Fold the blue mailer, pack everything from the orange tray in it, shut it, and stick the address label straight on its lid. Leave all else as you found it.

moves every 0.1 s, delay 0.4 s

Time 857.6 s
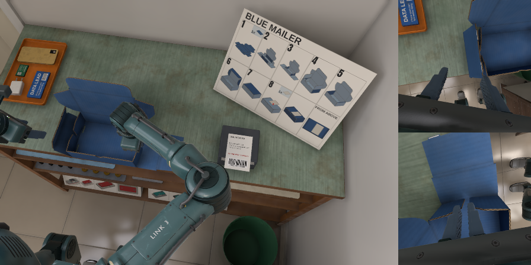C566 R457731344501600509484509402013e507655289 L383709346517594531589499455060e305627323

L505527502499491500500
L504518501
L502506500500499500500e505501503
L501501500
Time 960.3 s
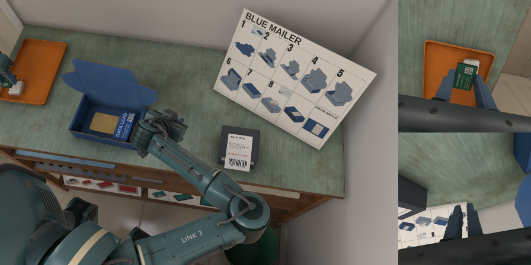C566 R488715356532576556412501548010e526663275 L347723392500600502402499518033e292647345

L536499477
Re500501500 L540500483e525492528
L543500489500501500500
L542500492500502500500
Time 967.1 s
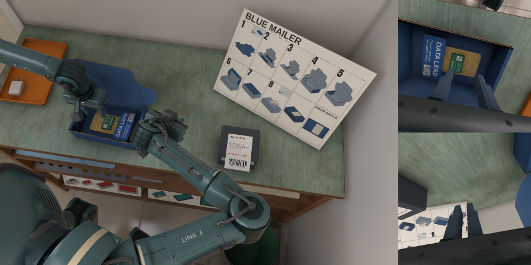C566 R488715356532576556412501548010e526663275 L417722367499600500403499523043e344644375

L455499507500497500504
L456500509500497501503
L457501511500496501500
L458501511500495500500
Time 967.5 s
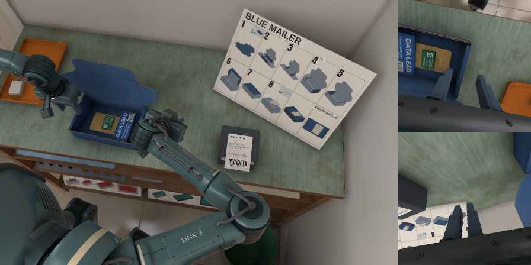C566 R488715356532576556412501548010e526663275 L398721368500600500403500523043e323644370

L458502513500495500500
L459503516500495501500
L461504521500495501500
L465505525500496500504
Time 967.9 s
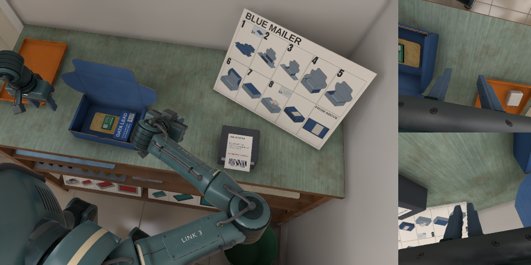C566 R488715356532576556412501548010e526663275 L378721372500600500402500517046e305645359

L468506527500496500500
L470508529500496501500
L472510531500497501497
L474512532500497500500
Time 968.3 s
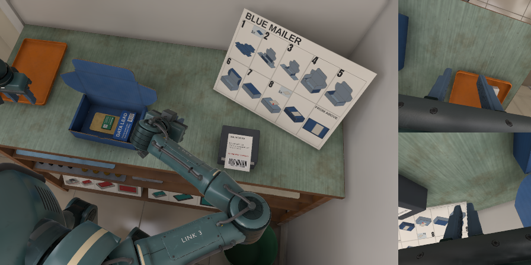C566 R488715356532576556412501548010e526663275 L361722380500600500401500510046e295646349

L478519529
L483526523501499500500
L491519513501499501500
L497506504
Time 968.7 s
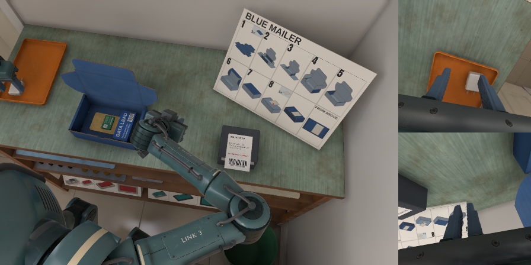C566 R488715356532576556412501548010e526663275 L348726393499600500400499505047e294647347

hold
L500499500
L501502500500500500506e499506499
L501511500
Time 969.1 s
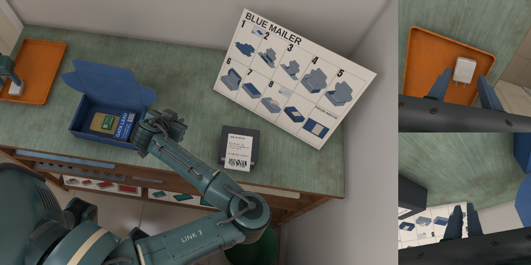C566 R488715356532576556412501548010e526663275 L342734401499600500400499503047e296648350

L501519500
L500518500500500500497
L500513500
L500506500
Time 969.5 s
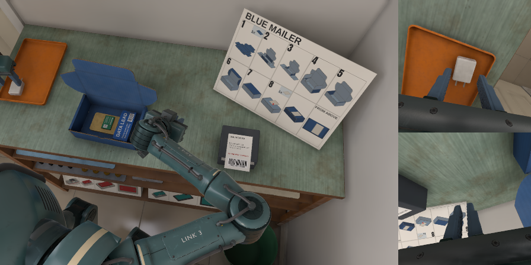C566 R488715356532576556412501548010e526664275 L342735401499600500400499503054e296650350

hold
hold
L500500500
hold
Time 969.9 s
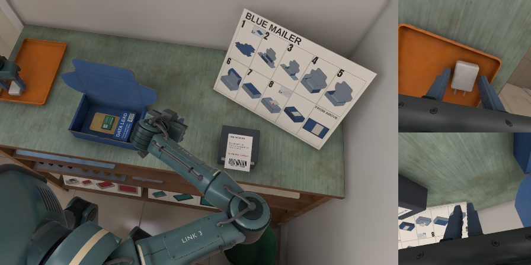C566 R488715356532576556412501548010e526664275 L342741401499600500400499503050e297652352

hold
L500500500500500500496
hold
L500500500500500500496
hold
L500500500500500500496
hold
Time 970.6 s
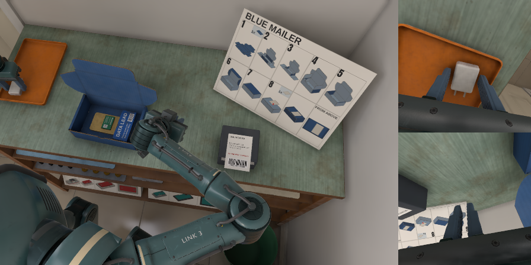C566 R488715356532576556412501548010e526664275 L342742401499600500400499503046e297652352

L500500500500500500496
hold
hold
hold
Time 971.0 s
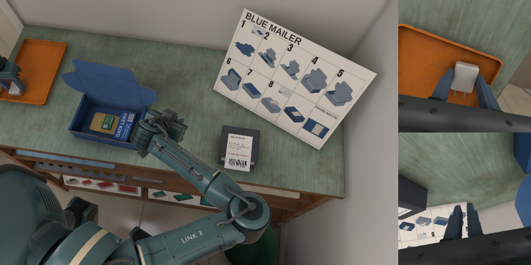C566 R488715356532576556412501548010e526664275 L342742401499600500400499503039e297652352

L500496500
L500490500
L500481499
L501475497
L503471490500502500500
L506471481500503500500
L510476472500504500500
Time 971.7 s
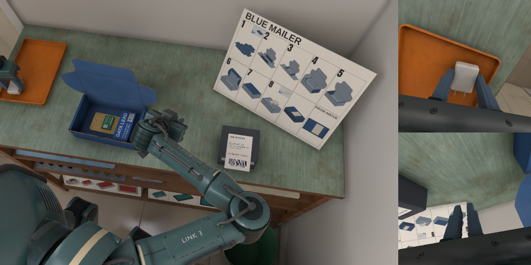C566 R488715356532576556412501548010e526664275 L342737401499600500400499503039e296651350

L512484470499504499500
L508492480
L503498493500501500500
hold
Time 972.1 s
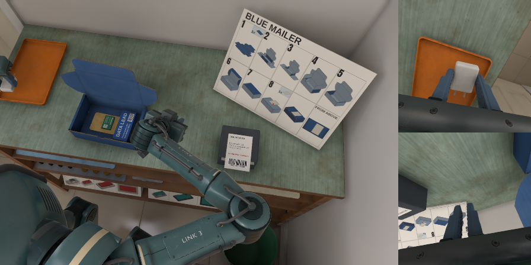C566 R488715356532576556412501548010e526664275 L345725393499600501400499507039e291649344

hold
L511496487499502500500
L522493474500504500500
L528493472500505500500
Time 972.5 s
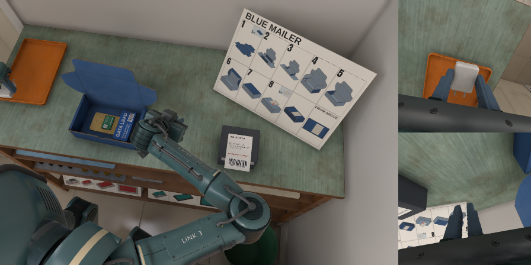C566 R488715356532576556412501548010e526664275 L347723388499600501400499509039e290649343

L531496477500504499500
L535498482499504499500
L538498486499503500500e522496527
L539498489500503500500
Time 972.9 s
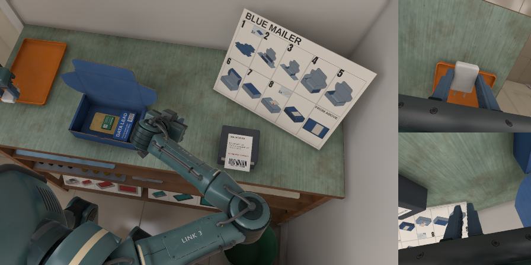C566 R488715356532576556412501548010e526664275 L354721379499600501401499514039e291649344

L539499491
L539500493500502499500
L539500494500503499500e534498526
L540501494
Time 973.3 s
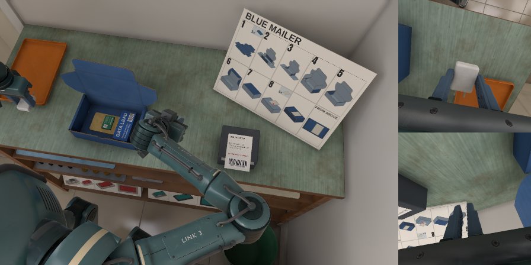C566 R488715356532576556412501548010e526663275 L371720373500600500402500519039e300648354

L540501494500501500500
L540501494500501500500
L540500496
L540501497e540499514
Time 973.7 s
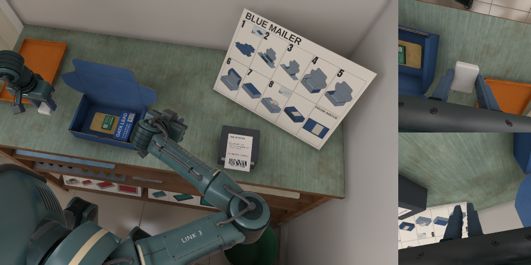C566 R488715356532576556412501548010e526664275 L388720370500600501403500522039e315648366

L538504498
L532513500
L524523500
L514532501
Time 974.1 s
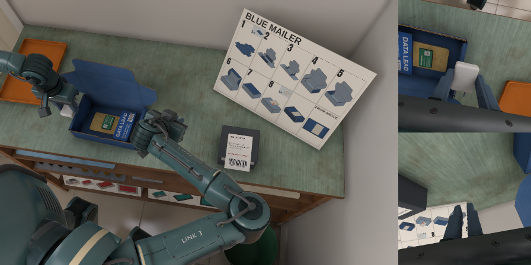C566 R488715356532576556412501548010e526664275 L406721368500600500403500523039e333648373

L506534501
L501523500
hold
hold
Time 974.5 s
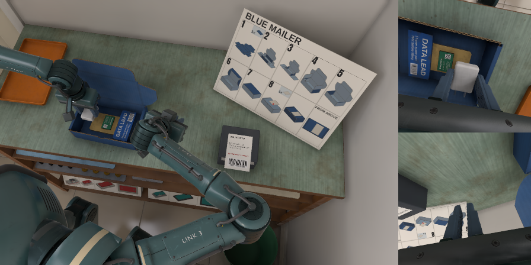C566 R488715356532576556412501548010e526664275 L417730368500600500403500523039e345653375

hold
hold
hold
L500500501
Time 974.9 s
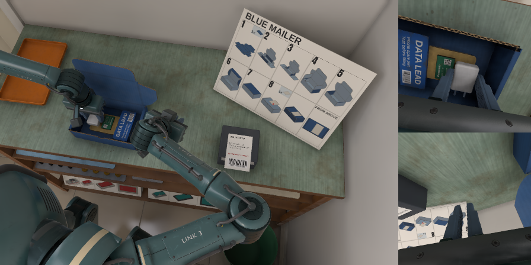C566 R488715356532576556412501548010e526664275 L417736368500600501403500523039e346656375

L500502501
L500503500
L500503500
L500503500
L500503501
L500503501
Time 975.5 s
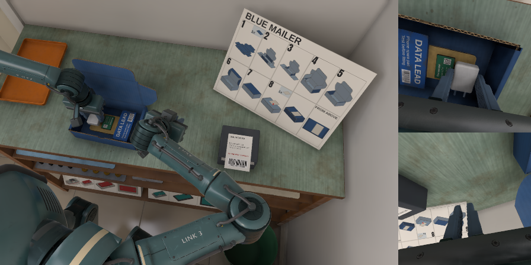C566 R488715356532576556412501548010e526664275 L417737369500600501403500523039e346657375

L499503500
L499503499
L499503500
L500503500
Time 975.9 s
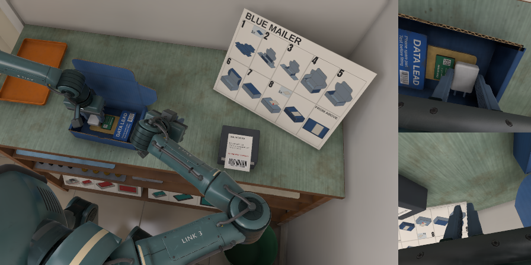C566 R488715356532576556412501548010e526664275 L417738369500600501403500523039e347657375

L500502500
L500502500
L500503500
L500500500
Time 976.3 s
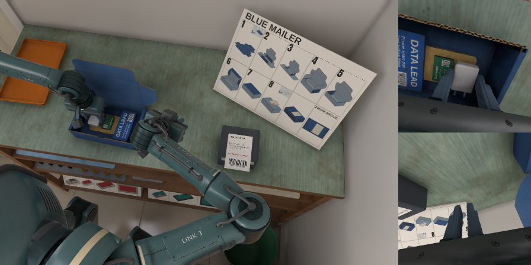C566 R488715356532576556412501548010e526664275 L417739369500600501403500523039e347658375

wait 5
R500499504503493501500 L500500500500500500514
R501498507506486501503 L500500500500500500507
R502499508506484501503
R501499509506484502495
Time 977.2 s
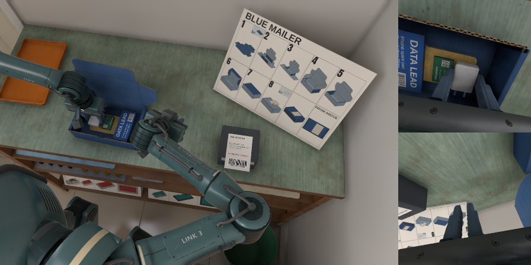C566 R488715356532576556412501548010e526664275 L417740369500600501403500523039e347658375

R501500509507484502500
R501500508507483501496 L500498500
R501500508507483501500 L500489499
R501499508507484502500 L499479499
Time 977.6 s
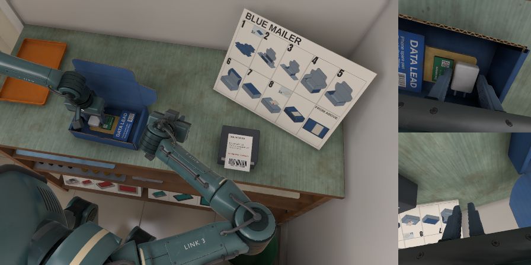C566 R488714359519572567405497530013e529663267 L417740369500600500403500523046e347658375

R500499508506484502500 L499473499501500500500
R500498508506484501495e503489496 L498472499502500499497
R499499508507484501500 L495474499505500499507
R498499509507483502500 L492478498509500498496
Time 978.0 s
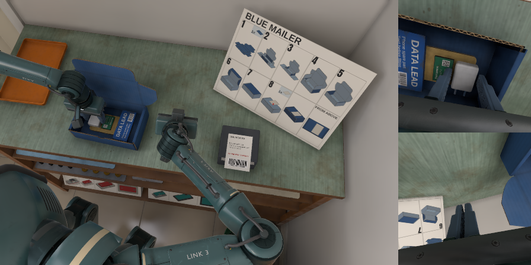C566 R489714363499565576400493505003e531662260 L417736368500600501403500523046e345656375

R497500509506483502500 L491484498512501497500
R496499509506484502500 L489491498513500497496
R495499511507485502500 L490495498514500497497
R497499512507485501500e488467535 L490497499514500497496
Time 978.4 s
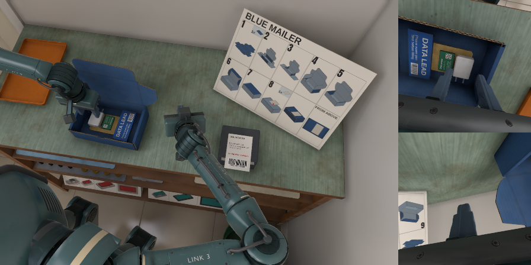C566 R488714366478557579402491480000e532657260 L415725368502600507403500523043e341650375

R495501510507484501500 L490498499514500497500
R493502509506484501500 L490499498514500497500
R491501510506484502500e490505524 L491501499514500496500
R488501512506483502500e491513521 L491504501515500496496
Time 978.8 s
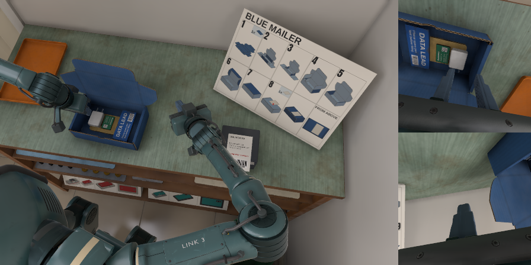C566 R487714371458548577410492456000e528641273 L410721367506596527403500524033e337649374

R484502513506484501500 L491509502514500497500
R479502514506485501500e489519521 L493513503513500497497
R472502514504490501500 L496519505509500498500
R468502512502495501500e494517509 L500523508e502509501
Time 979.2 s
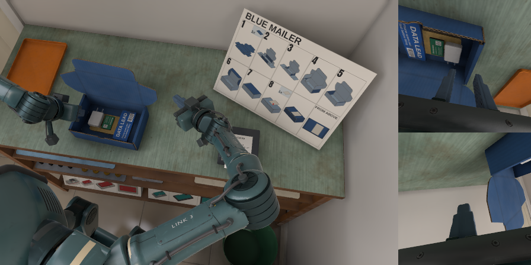C566 R484714375439540568424496435000e524643283 L406720367511588547403500523029e336651374

R477500508 L502524510
L503523509
L502516505500500500500
L501506502
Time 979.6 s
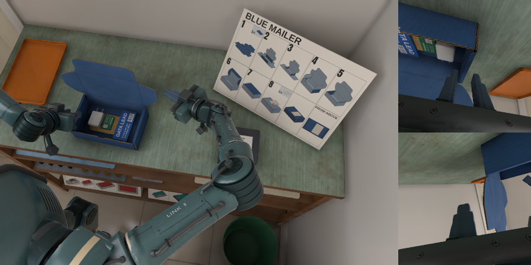C566 R473715381426534558438500422000e519650291 L404727368514579560403500524026e338657374

hold
hold
L499500500500500500474
L498500501
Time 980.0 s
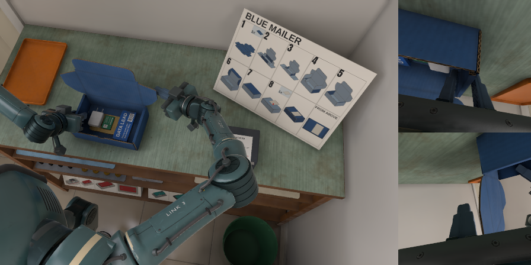C566 R470715382426534558438500421000e519651291 L405735372514579560403500523026e339660374

hold
hold
hold
hold
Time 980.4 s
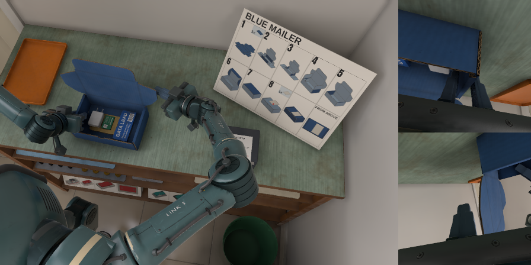C566 R470715382426534558438500421000e519651291 L404735372514579560403500523014e339659374

hold
R498500495 L500501500
R497499490 L500502500
R497499488 L500503500
R497500488
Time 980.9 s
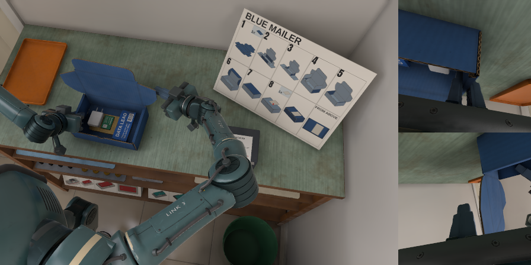C566 R470715382426534558438500421000e519651291 L404735372514579560403500523009e339659374

R496500488
R496501488
R495501488
R494501488
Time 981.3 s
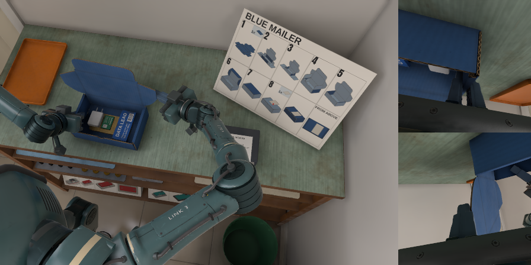C566 R468715377426534558438500421000e522651287 L404735372514579560403500523009e339659374

R494501487500499499500
R494501488
R493500489500499500500 L499503500
R491500489500498501500
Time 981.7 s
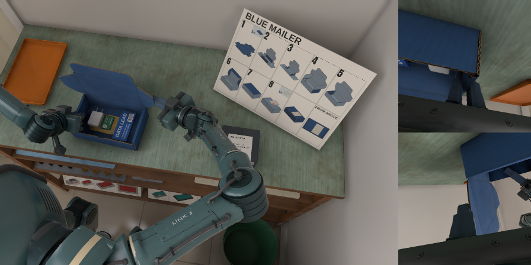C566 R467715372426534558438500421000e524651283 L404735372515578560403500524009e339659374

R490500490
R489499491500498500500
R488499492500498500500
R488499494
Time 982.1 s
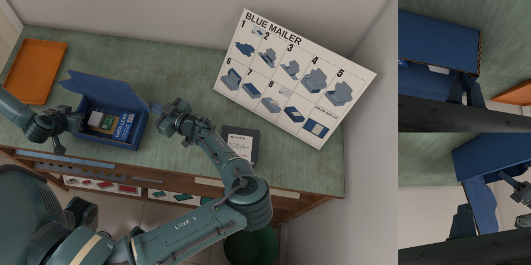C566 R464715367426534557439501421000e526651280 L405735372515578560403500525009e338659373

R491499496
hold
hold
hold
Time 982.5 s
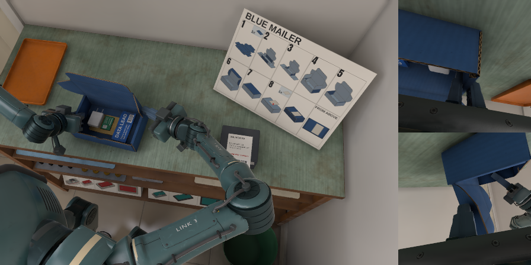C566 R460715364425534556440501420000e526651279 L405735372516578560403500525009e338659373

R494500500
R488500500
R485500501
R485500503500500501500
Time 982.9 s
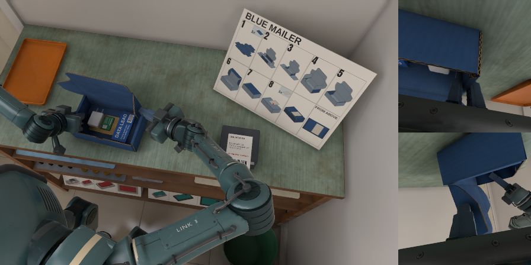C566 R459715363425534556440501420000e526651279 L405735372516578560403500525009e338659373

R487500506
R488500508500501500500
R489500510500502500500
R489500510
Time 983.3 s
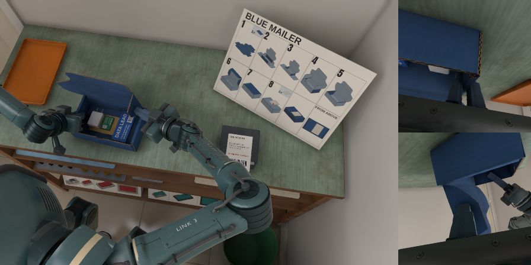C566 R454715364425534556440501420000e526653280 L404735372515578560403500525009e338659373

R491500512500502500500
R493500514
R494500514500502500500
R495500515500503500500
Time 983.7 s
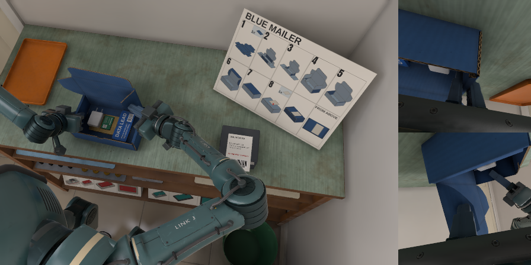C566 R450715367426534558439501421000e524655283 L404735372514578560403500523009e339660373

R495501515500503500500
R496500514500502500500
R498500509
hold
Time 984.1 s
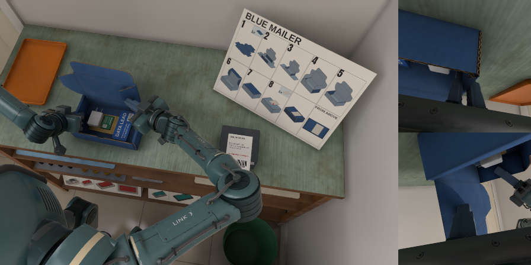C566 R447715373428534561436501423000e522657286 L404735372514578561403500523009e339660373

hold
hold
R500500500
R499500497
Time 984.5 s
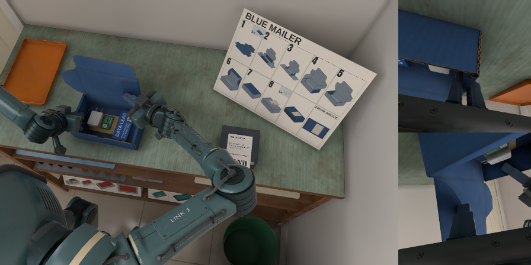C566 R446715376429534562435501424000e520658288 L404735372514578561403500523009e339660373

R499500495
R499501495
R499501495
R499501495
R499501495500499500500
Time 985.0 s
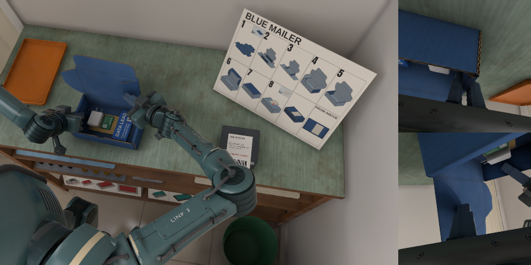C566 R446715375429534562434501424000e521658287 L404735372514578561403500523009e339660374

R499501495
R499501495
R498500495
R498500495499499500500
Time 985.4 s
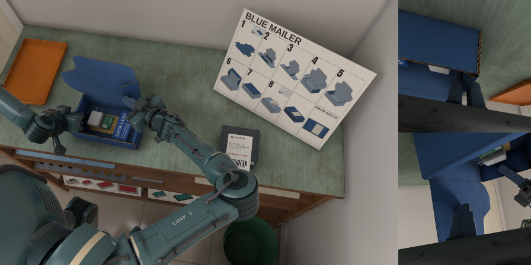C566 R446715373429534562434501424000e522659286 L404735372514578561403500523009e339660373

R499501495
R499501494500499500500
R498501494500499499500
R498500495
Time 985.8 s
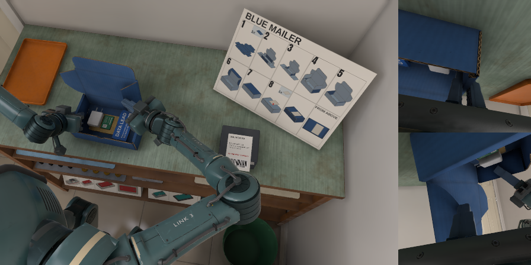C566 R445715371429534561435501424000e523659284 L404735372514578561403500523009e339660373

R499500495
R499501495500499500500
R499501495
R499501495499499499500
